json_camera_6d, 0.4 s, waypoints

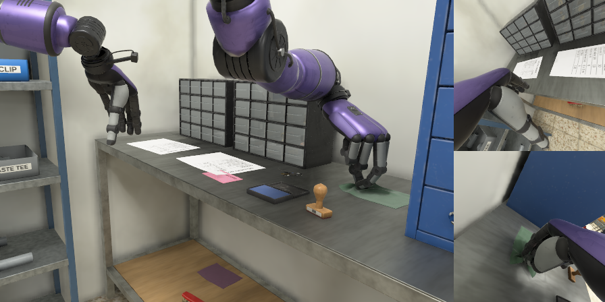R 393 87 1017, 0 98 21, 56 17 -81, 0, tips 27 79 214, 41 94 218, 10 92 216, -18 75 98, -39 73 89. L -348 -61 1175, -1 98 22, -11 21 -97, 168, tips 26 19 216, 37 -182 218, 7 -183 219, -22 -184 213, -49 -181 180. Camera 1207, 1 -98 -22
{"right": {"position": [0.393, 0.087, 1.017], "rotation": [0.832, -0.115, 0.543, 0.555, 0.170, -0.814], "gripper": 0.000, "thumb": [0.027, 0.079, 0.214], "index": [0.041, 0.094, 0.218], "middle": [0.010, 0.092, 0.216], "ring": [-0.018, 0.075, 0.098], "little": [-0.039, 0.073, 0.089]}, "left": {"position": [-0.348, -0.061, 1.175], "rotation": [0.993, 0.038, -0.107, -0.113, 0.214, -0.970], "gripper": 0.168, "thumb": [0.026, 0.019, 0.216], "index": [0.037, -0.182, 0.218], "middle": [0.007, -0.183, 0.219], "ring": [-0.022, -0.184, 0.213], "little": [-0.049, -0.181, 0.180]}}

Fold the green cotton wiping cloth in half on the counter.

{"right": {"position": [0.394, 0.051, 1.007], "rotation": [0.831, -0.108, 0.545, 0.556, 0.172, -0.814], "gripper": 0.001, "thumb": [0.029, 0.089, 0.210], "index": [0.039, 0.086, 0.216], "middle": [0.010, 0.088, 0.214], "ring": [-0.018, 0.075, 0.098], "little": [-0.038, 0.073, 0.089]}, "left": {"position": [-0.348, -0.061, 1.175], "rotation": [0.993, 0.038, -0.108, -0.113, 0.215, -0.970], "gripper": 0.168, "thumb": [0.026, 0.019, 0.216], "index": [0.037, -0.182, 0.218], "middle": [0.007, -0.183, 0.219], "ring": [-0.022, -0.184, 0.213], "little": [-0.049, -0.181, 0.180]}}
